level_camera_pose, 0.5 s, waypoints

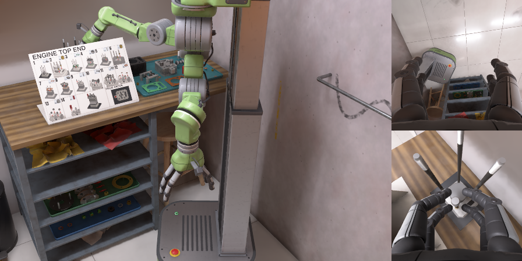R -541 834 1946, -62 79 5, 8 0 100, 19, tips 18 -17 147, 18 18 147, -18 17 146, -18 -17 147. L -6 857 1006, 0 100 0, -92 0 -38, 126, tips 18 74 147, 18 -74 147, -18 -74 147, -18 74 147. Base. Camera 1782, 1 54 84, 100 -2 0
R365708737438579505508500600019t500500500i500500500m500500500r500500500 L499714502500600500408500462126t500500500i500500500m500500500r500500500 B500500500

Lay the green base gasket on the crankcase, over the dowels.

R365678737438579505507500600018t500499500i500499500r500499500 L498714502
